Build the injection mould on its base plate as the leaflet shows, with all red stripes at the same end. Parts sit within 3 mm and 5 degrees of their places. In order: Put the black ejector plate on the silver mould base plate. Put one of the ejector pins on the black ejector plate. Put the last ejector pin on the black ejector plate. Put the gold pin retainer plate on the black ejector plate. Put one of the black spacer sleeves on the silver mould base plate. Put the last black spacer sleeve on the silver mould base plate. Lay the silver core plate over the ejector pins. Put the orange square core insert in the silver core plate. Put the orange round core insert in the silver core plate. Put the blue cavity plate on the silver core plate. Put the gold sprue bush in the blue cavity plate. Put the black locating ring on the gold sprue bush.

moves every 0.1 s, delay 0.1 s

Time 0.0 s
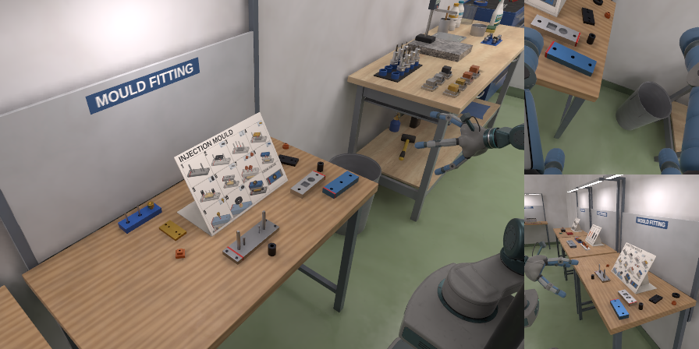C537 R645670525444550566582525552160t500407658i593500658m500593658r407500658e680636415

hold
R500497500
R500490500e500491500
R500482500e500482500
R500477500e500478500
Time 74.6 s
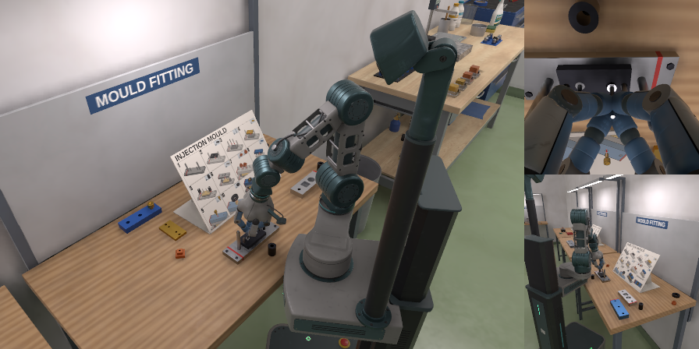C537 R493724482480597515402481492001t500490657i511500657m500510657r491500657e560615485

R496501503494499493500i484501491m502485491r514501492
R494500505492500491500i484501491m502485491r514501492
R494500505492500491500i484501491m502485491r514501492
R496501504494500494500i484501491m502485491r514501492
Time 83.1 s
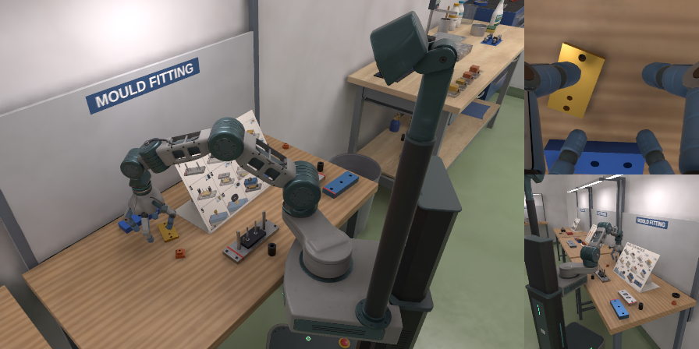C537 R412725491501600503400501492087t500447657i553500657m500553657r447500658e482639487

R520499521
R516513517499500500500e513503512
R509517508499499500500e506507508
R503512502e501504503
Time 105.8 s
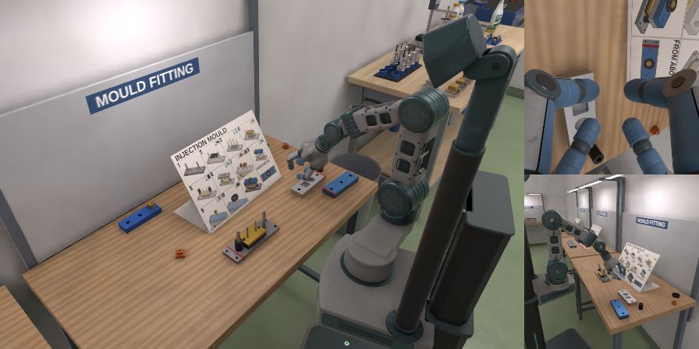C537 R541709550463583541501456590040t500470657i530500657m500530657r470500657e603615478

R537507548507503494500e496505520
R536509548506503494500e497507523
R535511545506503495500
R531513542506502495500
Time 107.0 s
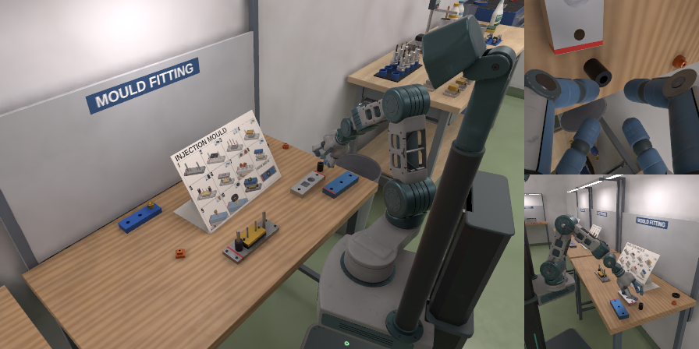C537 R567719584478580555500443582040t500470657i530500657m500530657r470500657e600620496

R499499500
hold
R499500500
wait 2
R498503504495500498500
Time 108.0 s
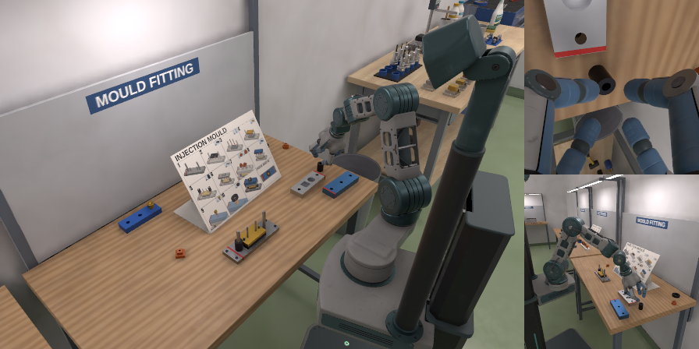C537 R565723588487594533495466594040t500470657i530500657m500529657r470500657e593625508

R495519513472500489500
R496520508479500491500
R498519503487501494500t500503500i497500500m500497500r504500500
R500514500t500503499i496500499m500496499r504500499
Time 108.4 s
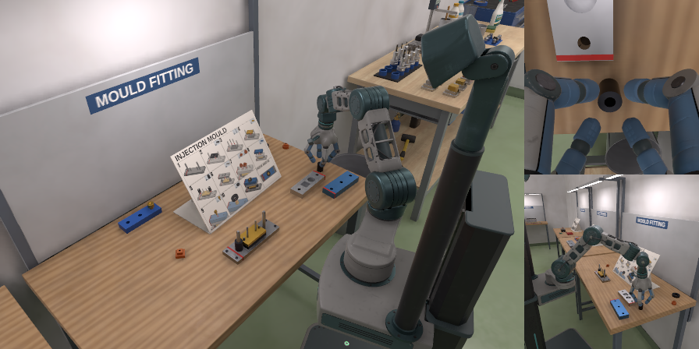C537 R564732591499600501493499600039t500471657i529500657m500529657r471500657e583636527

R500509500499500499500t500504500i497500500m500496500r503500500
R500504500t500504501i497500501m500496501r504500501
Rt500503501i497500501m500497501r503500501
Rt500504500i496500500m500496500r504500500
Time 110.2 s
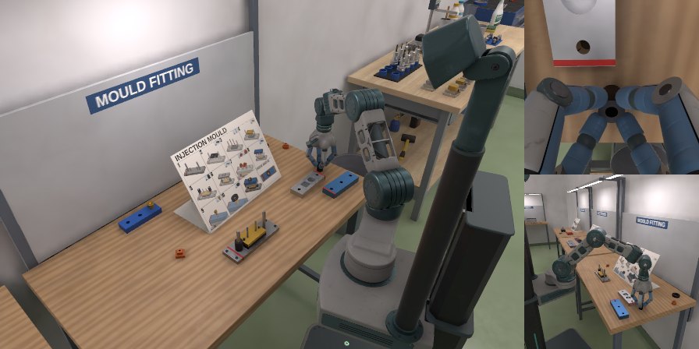C537 R564733591500600500493500600020t500481658i519500657m500520658r479500657e582637528

R495463492e504487485
R490454485i488500494m500485493r515500493
R484455474t500511495i486500493m500483492r517500492
R476462463t500512494i484500492m499481491r518500491
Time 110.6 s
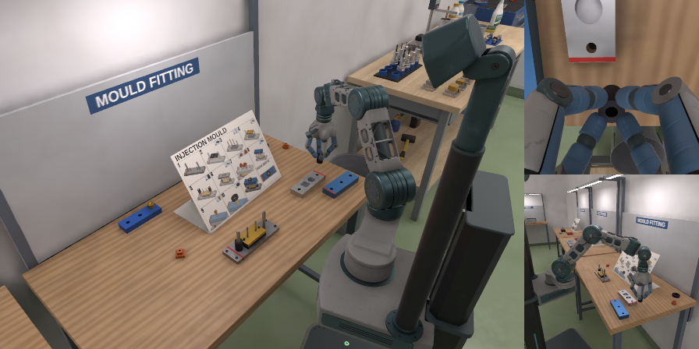C537 R561717586500600501493499600020t500481658i519500657m500520658r480500657e583629519

R470472456i483500491m499481490r519500490
R468481452
R467490450
R466495448
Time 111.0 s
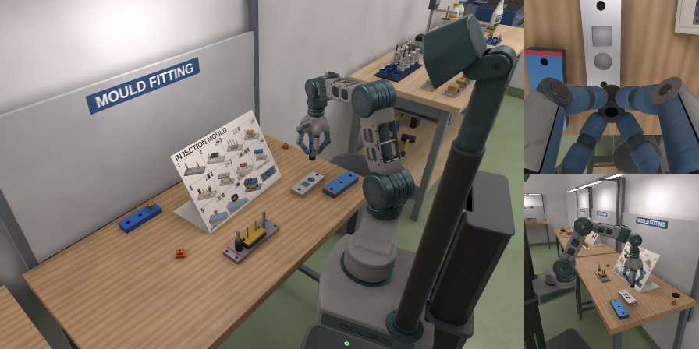C537 R548706567500600501493499600020t500481657i519500657m500520657r480500657e582621504

R466497448
R466497448e500495479
R466497449
R467498449
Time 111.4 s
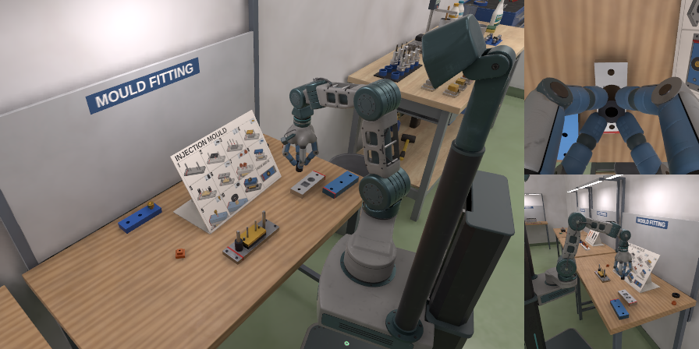C537 R534705545501600501493499600020t500481657i519500657m500520657r480500657e581617494

R466498448
R466498448
R467499449
R467500450
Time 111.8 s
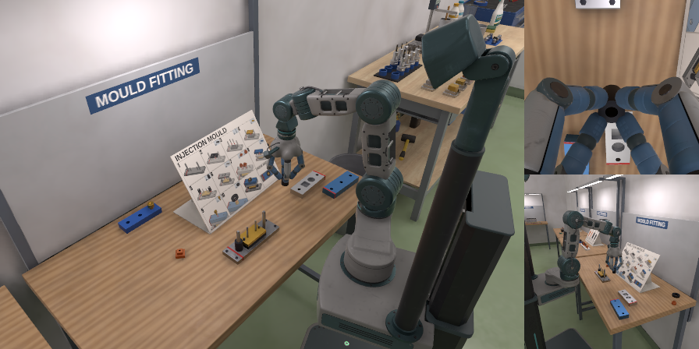C537 R519704523500600501493499600019t500481657i519500657m500520657r480500657e579616488

R468502452
R471505455
R479510467
R487512480
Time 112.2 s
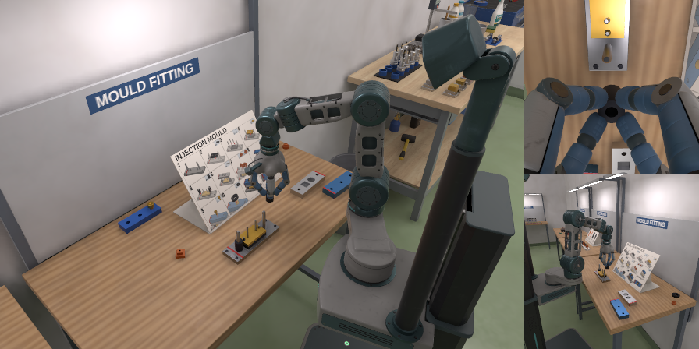C537 R506706503501600501493499600020t500481657i519500657m500520657r480500657e571616487

R494508491499500500500
hold
hold
hold
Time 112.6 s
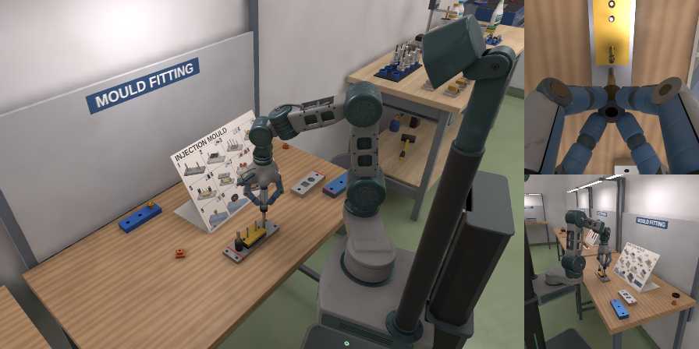C537 R504708499501600500493500600019t500481657i519500657m500520657r480500657e569616487

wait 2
R501500500t500512494m499481490
hold
Rm499481490
Rm499481490
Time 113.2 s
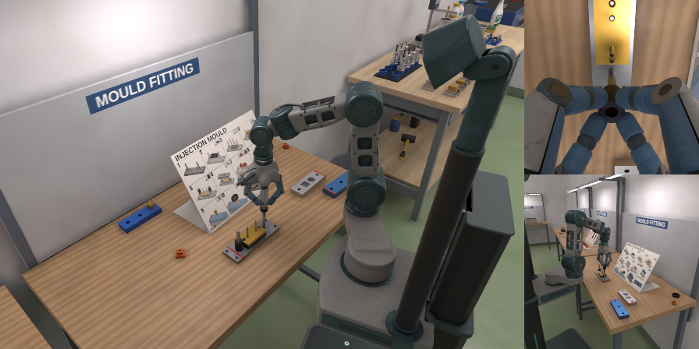C537 R504709499501600500493500600019t500481657i519500657m500520657r480500657e570616487

Rm499481490
Rm499481490
R500502500501500499500m499481490
R500505499m499481490
R499508499m499481490
R499510500i484501491m499481490
R500516500i484501491m499481490
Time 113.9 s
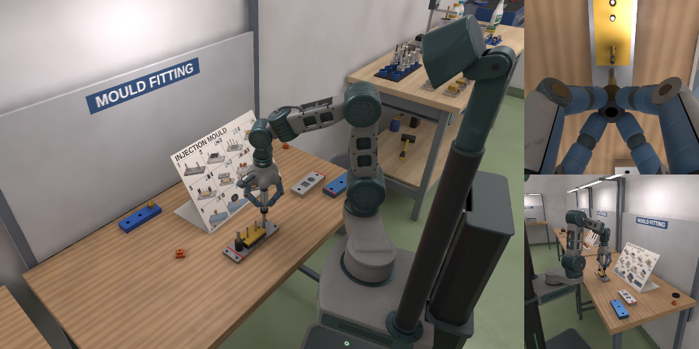C537 R504711499502600501493499600019t500481657i519500657m500520657r480500657e567616487

R500523500i484501492m498480490r519501491
R500529500i484501492m498480490r519501491
R500530500i484501492m498481490r519501491
R500526500m498481490r519501490
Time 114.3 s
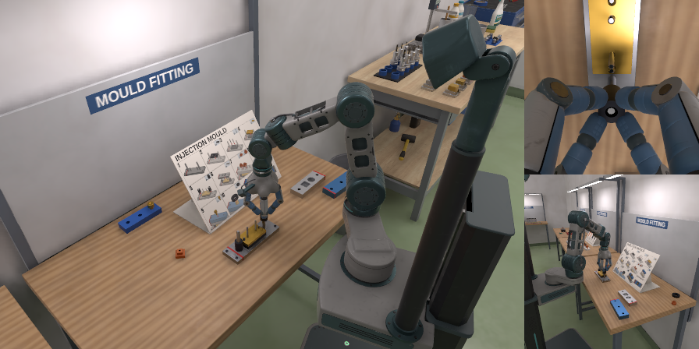C537 R504722499502600501493499600019t500481657i519500657m500520657r480500658e561618488

R501519500i484501491m498481490r519501490e492505502
R501511500i484501491m498480490r519501490e497506502
R500506500i484501491m498481490r519501490
Ri484501492m498481490r519501490
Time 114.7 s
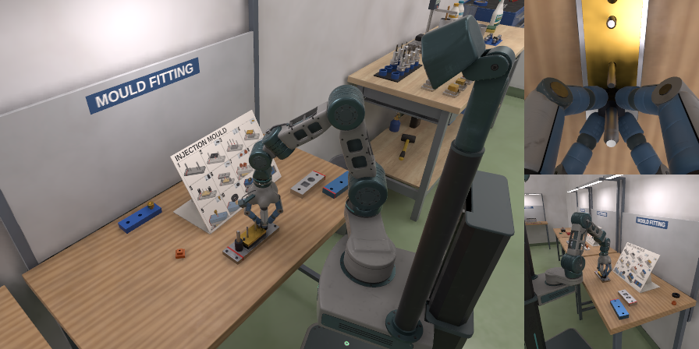C537 R504730499502600501493499600019t500481657i519500656m500520657r480500658e559620489

R500501500i484501492m498481490r519501490
Ri484501492m498481490r519501490
Rm498481490r519501490
Rt500509496i488501494m499485493r514501493
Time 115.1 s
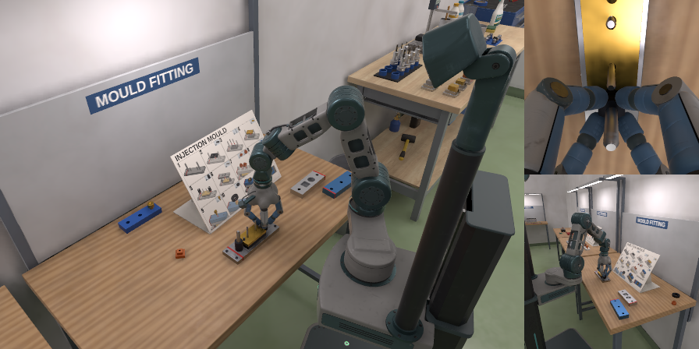C537 R504730499502600501493499600019t500481657i519500657m500520657r480500657e559620489

Rt500503499i496500498m500495498r505500498
Rt500499500i501500500m500501500r499500500
Rt500497500i503500500m500503500r497500500
Rt500495500i505500500m500505500r495500500
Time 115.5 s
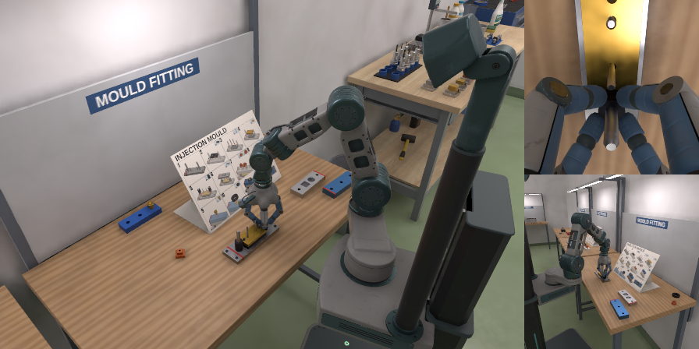C537 R504730499502600501493499600024t500479658i521500657m500522658r478500658e559620489

Rt500493500i507500500m500506500r494500500
Rt500493500i505500501m500504500r496500500
Rt500494500
hold
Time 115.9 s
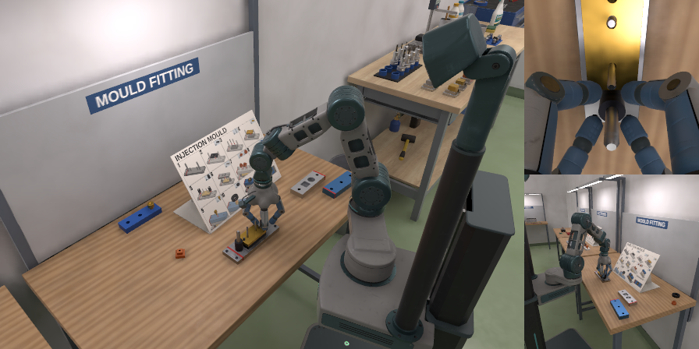C537 R504730499502600501493499600036t500472657i526500657m500527658r473500658e559620489

Rt500499500
R500498500t500495500i508500500m500507500r493500500
R500488500t500484500i523500500m500519500r481500500
R501476500501502501500t500473500i531500500m500529500r471500500
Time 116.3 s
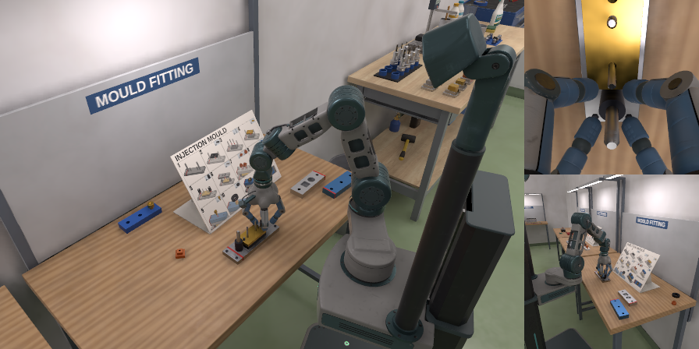C537 R504728499501600501493499600051t500464658i535500658m500534658r466500658e560619488

R504462504502509508500t500475500i526500500m500527500r473500500
R509453509502517515500m500517499r483500499
R520455518502522520500
R527465526503524522500
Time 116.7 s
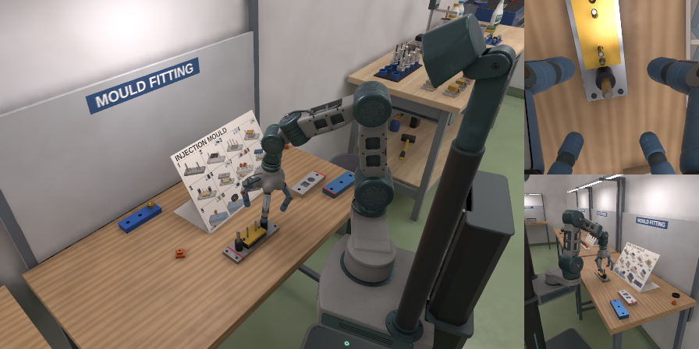C537 R508710503482598506516497599101t500439658i560500658m500560658r440500658e583615485

R531479533503526521500
R534491536503527520500
R534500538502528518500
R535505538501529515500
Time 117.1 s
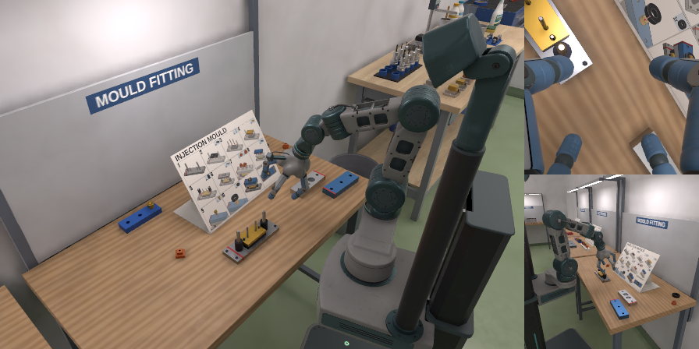C537 R521704519459588522554504584103t500439658i561500658m500561657r439500657e607616476

R536509539498530511500
R537511541496530508500
R538513543495530507500
R538514543495529506500e492498506
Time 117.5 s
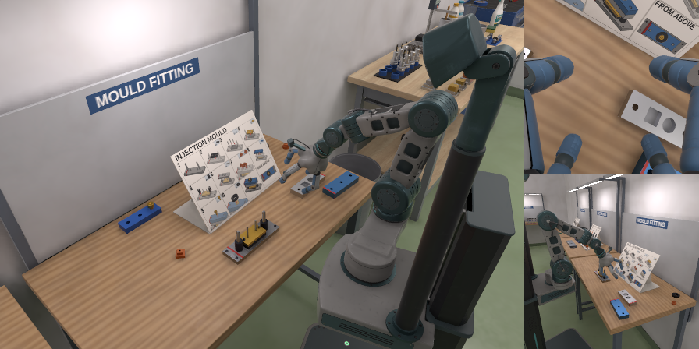C537 R537709537460584536584518552103t500439658i561500658m500561657r439500657e608615472

R538516541497527506500e494501512
R536517537498523505500e494503515
R526517528499517504500e493504515
R515517520499511502500
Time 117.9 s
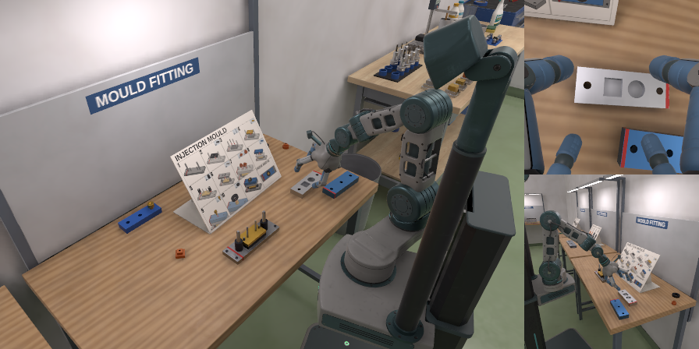C537 R552716553468583545594526519103t500439658i561500658m500561657r439500657e605616478

R507511509500505501500
hold
hold
hold
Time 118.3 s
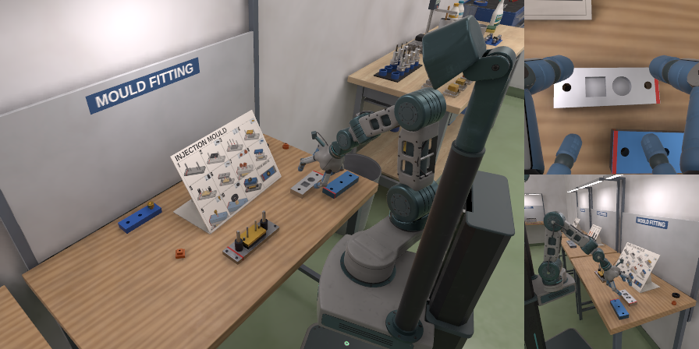C537 R554719556469583546595528515103t500439658i561500658m500561657r439500657e604617480

R500500500
hold
R498502503497500498500
R495506507492500495500
R491512513486500490500
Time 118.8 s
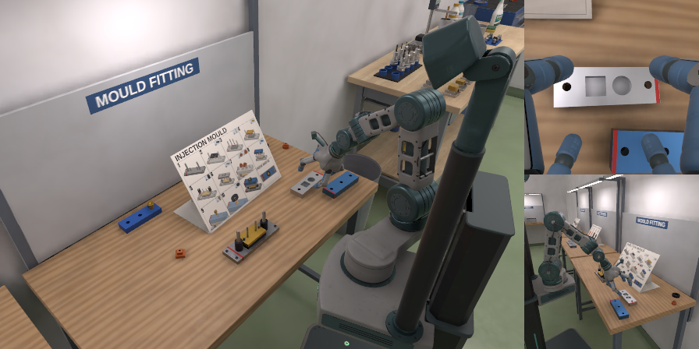C537 R554719556471585544596526514103t500439658i561500658m500561657r439500657e602617483

R488518517480500486500
R487523518476500483500
R489527516474500482500
R493528510479500486500
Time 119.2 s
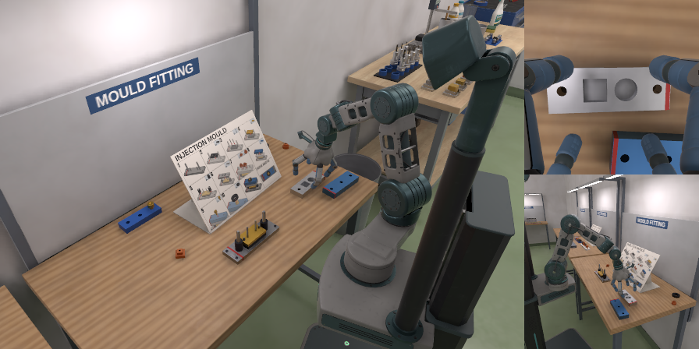C537 R549728562490598514599508509103t500439658i561500658m500561657r439500657e585624506

R497525504490500493500
R500518500498500498500t500503500i496500500m500496500r504500500e494512511
R501511499t500510499i485500499m500484499r516500499
R500506500t500505500i495500500m500495500r505500500
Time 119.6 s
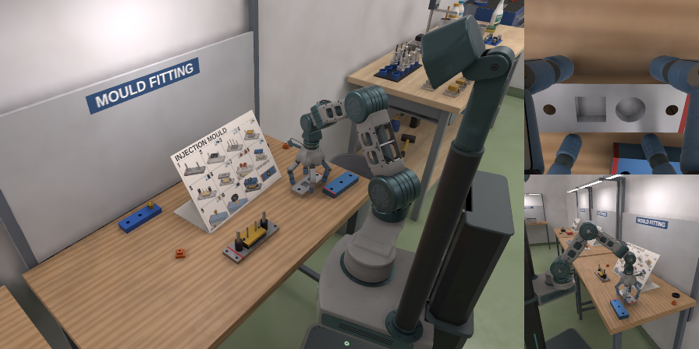C537 R549738564500600500600500509099t500441658i559500658m500559657r441500657e579631514

Rt500505500i495500500m500495500r505500500
R499500499t500505500i501500500m500501500r499500500
Rt500505500
R500500500t500505499i491500498m500491499r509500499
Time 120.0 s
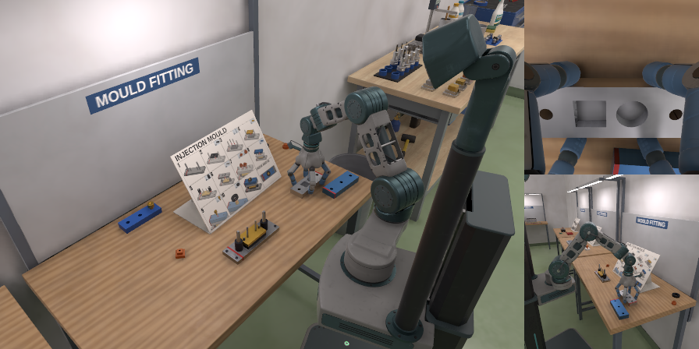C537 R548739564500600500600500509087t500448657i553500658m500554657r447500657e579631514

Rt500516496i472500493m500471493r528500493
Rt500527492i458500485m500456485r544500485
Rt500530490i455500482m500453481r546500481
Rt500529491m500454482r545500482
hold
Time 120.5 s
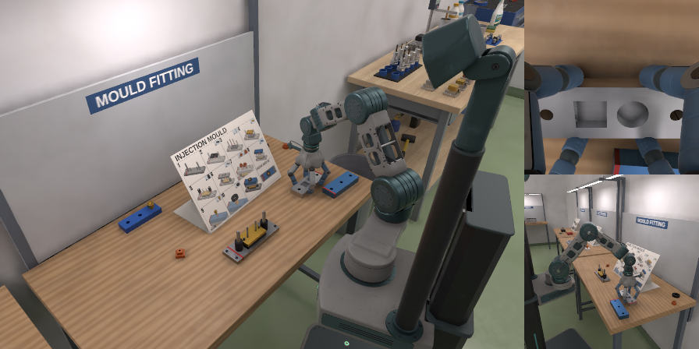C537 R548739564500600500600500508080t500451656i549500657m500550657r450500657e579631514

hold
R500489500500497500500
R500477499500492500500
R497467496500485501500
R494461491500478500500
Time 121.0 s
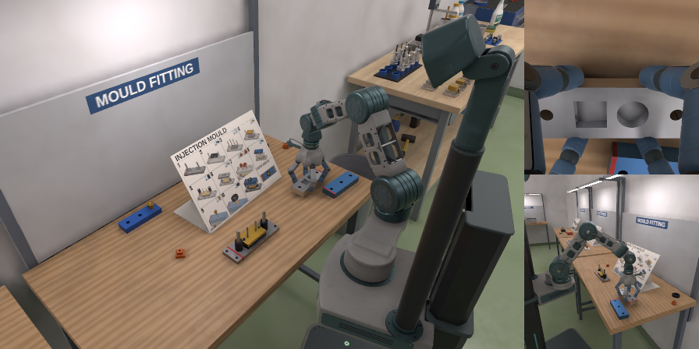C537 R548733563500600500599500517080t500451656i549500657m500550657r450500657e581628511

R490462487500474500500
R486467482499472500500
R484474479499471500500
R483479477500471500500
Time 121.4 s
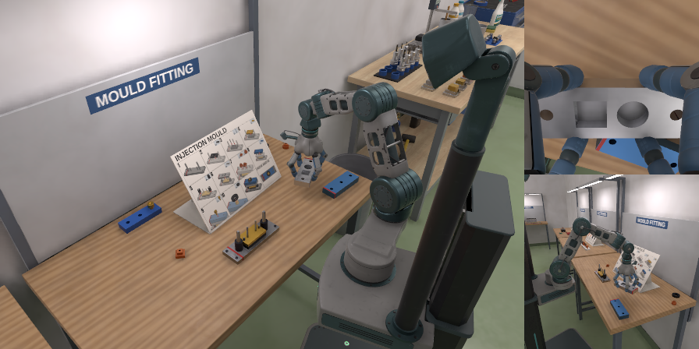C537 R544718557500600500584500554080t500451656i549500657m500550657r450500657e583622503

R483483476500472499500
R483487475500472499500
R482490475499472500500
R483492476499472500500
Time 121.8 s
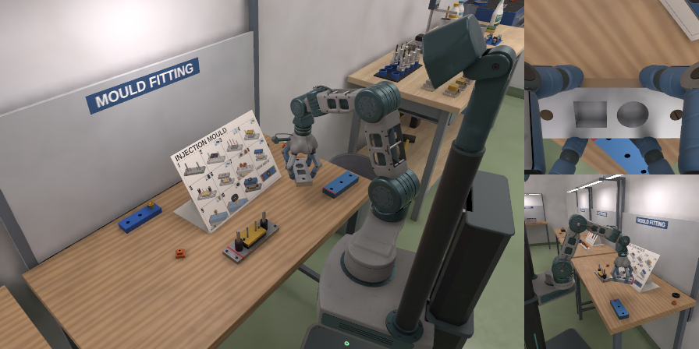C537 R536712547500600500554499584080t500451656i549500657m500550657r450500657e582620497

R483494477500472500500
R482496476500472500500
R482496476499472500500i456501482m499455481r545501481
R483497476499472500500i456501482m499455481r545501481e498501494
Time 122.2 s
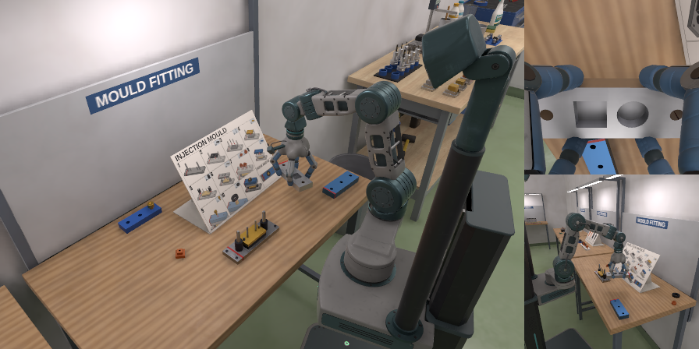C537 R529710536500600500513500599080t500451656i549500657m500550657r450500657e581619494

R483497477500472500500i456501482m499455481r545501481e498503494
R484497476500472500500i456501482m499455481r545501481e496500494
R483497476500472500500i456501482m499455481r545501481
R482497476499472500500i456501482m498455481r545501481
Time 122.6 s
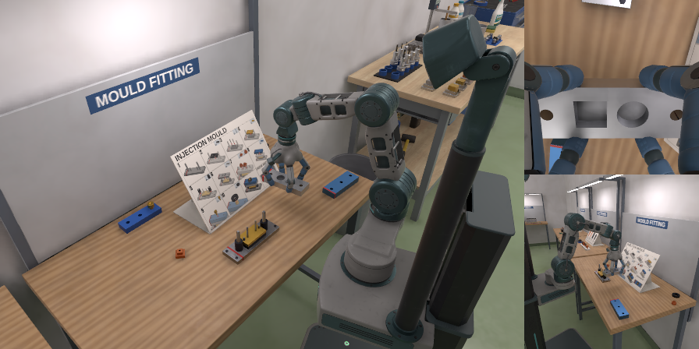C537 R521709526500600500470500595080t500451656i549500657m500550657r450500657e579619491

R483497476499472500500i456501482m498455481r545501481
R483497476500472500500i456501482m498455481r545501481
R482498475500472500500i456501482m498455481r545501481
R482498474500472501500i456501482m498454481r545501481
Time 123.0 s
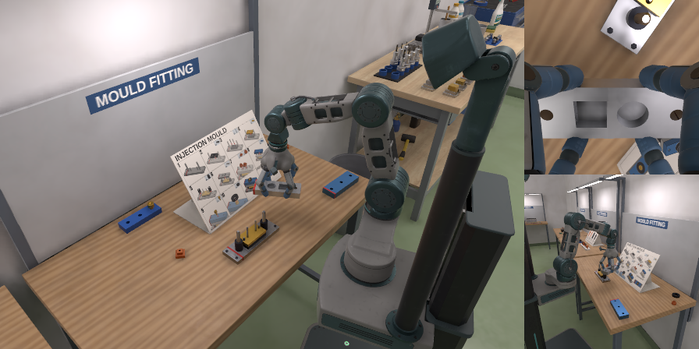C537 R514709515500600500433500574080t500451656i549500657m500550657r450500657e575618489

R482498473500472501500i456501482m498454481r545501481
R481498472500472500500i456501482m498455481r545501481
R479498471500472500500i456501482m498455481r545501481
R478499470500473500500i456501482m498454481r545501481
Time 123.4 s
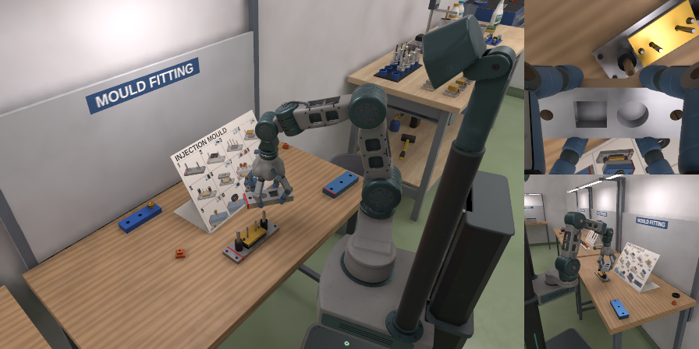C537 R506709503500600500408500539080t500451656i549500657m500550657r450500657e571618487

R478501468500474500500i456501482m498454481r545501481
R478504469500475500500i456501482m498454481r545501481
R483508476500481500500i456501482m498455481r545502481
R489510485499488500500i456501482m498455481r545502481
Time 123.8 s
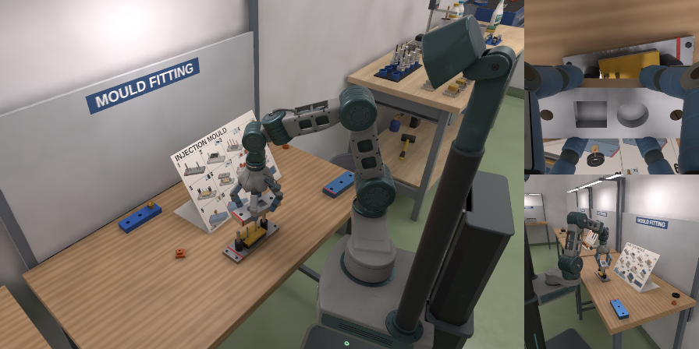C537 R496710490500600500400500501080t500451656i549500657m500550657r450500657e562619486

R495506493499494501500i456501482m498454481r545502481
R499501498500498501500i456501482m498454481r545502481
Ri456501482m498454481r545502481
Ri456502482m498454481r545502481
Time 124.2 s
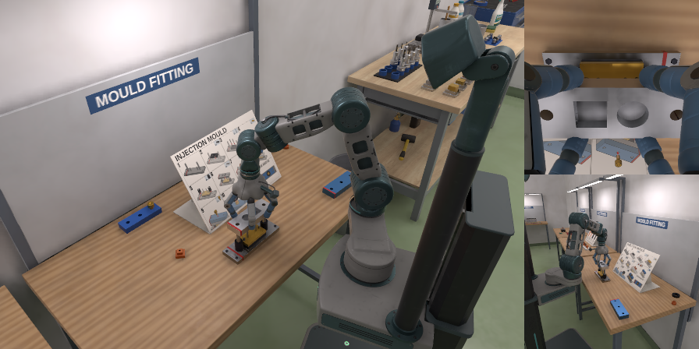C537 R494713487500600500400500493080t500451656i549500657m500550657r450500657e561620485

Ri456502482m497454481r545502481
R500499500i456502482m497454481r545502481
Ri456502482m497454481r545502481
R500500499i456502482m497454481r545502481
R500501499i456502482m497454481r545502481
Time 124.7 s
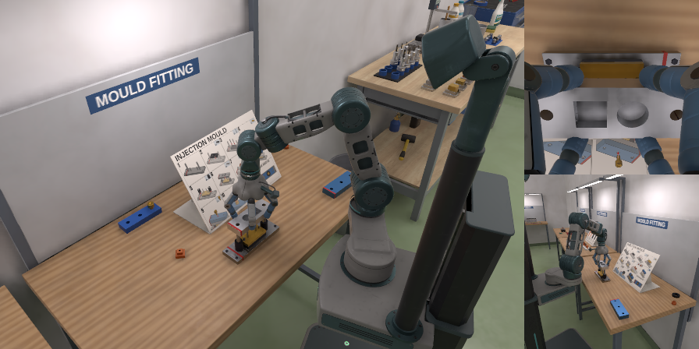C537 R494714487500600500400500493080t500451656i549500657m500550657r450500657e561620485

R500502500i456502482m497454481r545502481
R500503500i456502482m497454481r545502481
R500504500i456502482m497454481r545502481e499505499
R500504500i457502482m497454481r545502481
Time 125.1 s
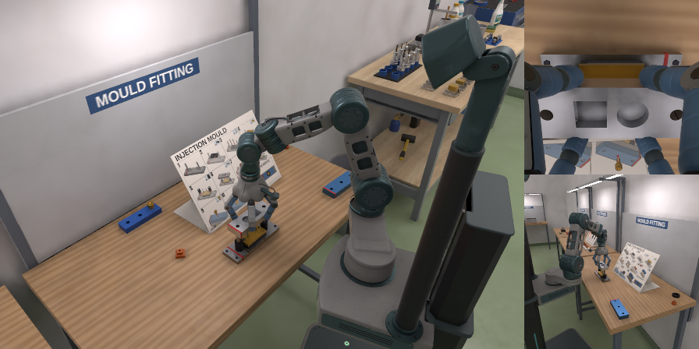C537 R494716487500600500400500493080t500451656i549500657m500550657r450500657e560621485

R501504500i457502482m497454481r545502481
R500505500t500528492i457502483m497454481r545502481
R500504500i457502483m497454481r545502481
R500503500i457502483m497454481r545502481
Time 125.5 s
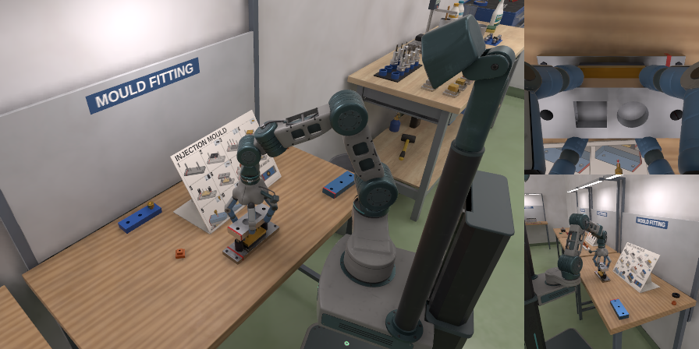C537 R494718487500600500400500493080t500451656i549500657m500550657r450500657e559621485

R500504500i457502483m497454481r546502481
R500504500i457502483m497454481r546502481
R500504500i457502483m497454481r546502481
R500504500i457502483m497454481r546502481
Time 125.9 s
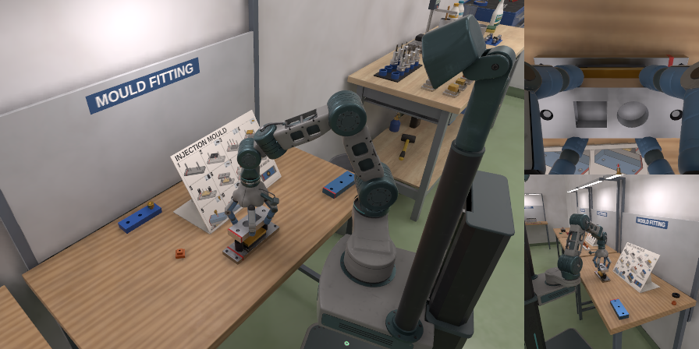C537 R494721487500600500400500493080t500451656i549500657m500550657r450500657e558622485

R500505500i457502483m497454481r546502481
R500504500i457502483m497454481r546502481
R500504500i457502483m497454481r546502481
R500504500i457502483m497454481r546502481
